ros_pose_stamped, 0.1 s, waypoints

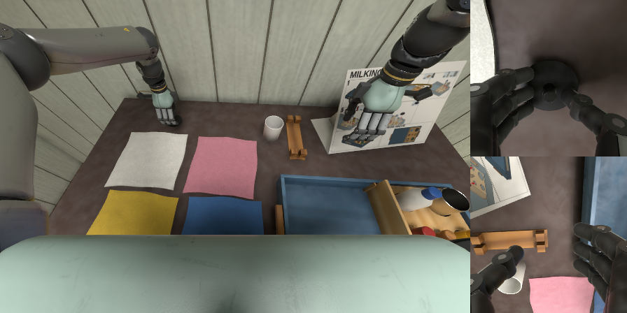R 443 -331 1012, 0 0 -100, -100 6 0, 56, tips 0 -38 145, 23 35 147, 0 36 147, -23 36 146. L 658 276 832, 0 0 -100, 100 -6 0, 30, tips 0 23 145, 23 -25 146, 0 -24 146, -23 -24 146. Base. Head 0 58. Camera 124 -1 1366, 53 0 -85, 0 -100 0
right_pose: {position: {x: 0.4427, y: -0.3308, z: 1.0121}, orientation: {x: 0.687, y: -0.727, z: -0.001, w: 0.002}}
right_gripper: {position: 0.0556}
right_thumb: {thumb_x: 0.0000, thumb_y: -0.0377, thumb_z: 0.1445}
right_index: {index_x: 0.0230, index_y: 0.0355, index_z: 0.1465}
right_middle: {middle_x: 0.0000, middle_y: 0.0356, middle_z: 0.1466}
right_ring: {ring_x: -0.0230, ring_y: 0.0359, ring_z: 0.1462}
left_pose: {position: {x: 0.6578, y: 0.2763, z: 0.8318}, orientation: {x: 0.727, y: 0.686, z: 0.000, w: 0.002}}
left_gripper: {position: 0.0296}
left_thumb: {thumb_x: 0.0000, thumb_y: 0.0232, thumb_z: 0.1445}
left_index: {index_x: 0.0230, index_y: -0.0248, index_z: 0.1463}
left_middle: {middle_x: 0.0000, middle_y: -0.0241, middle_z: 0.1461}
left_ring: {ring_x: -0.0230, ring_y: -0.0238, ring_z: 0.1461}
base: {forward: 0.0000, left: 0.0000, turn_left: 0.000}
head: {pan: -0.001, tilt: 1.014}

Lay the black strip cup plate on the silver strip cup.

right_pose: {position: {x: 0.4429, y: -0.3309, z: 1.0128}, orientation: {x: 0.687, y: -0.727, z: -0.002, w: 0.001}}
right_thumb: {thumb_x: 0.0000, thumb_y: -0.0379, thumb_z: 0.1445}
right_index: {index_x: 0.0230, index_y: 0.0345, index_z: 0.1465}
right_middle: {middle_x: 0.0000, middle_y: 0.0345, middle_z: 0.1465}
right_ring: {ring_x: -0.0230, ring_y: 0.0350, ring_z: 0.1462}
left_pose: {position: {x: 0.6578, y: 0.2759, z: 0.8308}, orientation: {x: 0.727, y: 0.687, z: -0.003, w: 0.002}}
left_gripper: {position: 0.0323}
left_thumb: {thumb_x: 0.0000, thumb_y: 0.0256, thumb_z: 0.1446}
left_index: {index_x: 0.0230, index_y: -0.0243, index_z: 0.1470}
left_middle: {middle_x: 0.0000, middle_y: -0.0245, middle_z: 0.1462}
left_ring: {ring_x: -0.0230, ring_y: -0.0247, ring_z: 0.1463}
base: {forward: 0.0004, left: 0.0003, turn_left: 0.000}
head: {pan: 0.001, tilt: 1.011}
